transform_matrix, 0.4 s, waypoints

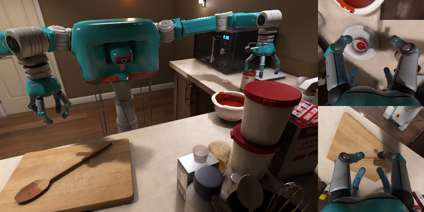R 522 -278 176, 0 0 -100, 26 97 0, 44, tips 0 -29 123, 29 0 123, 0 29 123, -29 0 123. L 468 571 181, 8 2 -100, -70 -71 -7, 106, tips 0 60 123, 59 0 124, 0 -59 124, -59 0 123. Camera 1084 -129 464, -83 28 -48, 33 94 -3
right matrix: -0.965 0.262 -0.001 0.522 0.262 0.965 -0.001 -0.278 0.001 -0.001 -1.000 0.176; gripper: 0.044; thumb: 0.000 -0.029 0.123; index: 0.029 0.000 0.123; middle: 0.000 0.029 0.123; ring: -0.029 0.000 0.123
left matrix: 0.706 -0.703 0.084 0.468 -0.707 -0.707 0.021 0.571 0.045 -0.074 -0.996 0.181; gripper: 0.106; thumb: 0.000 0.060 0.123; index: 0.059 0.000 0.124; middle: 0.000 -0.059 0.124; ring: -0.059 0.000 0.123

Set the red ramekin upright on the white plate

done
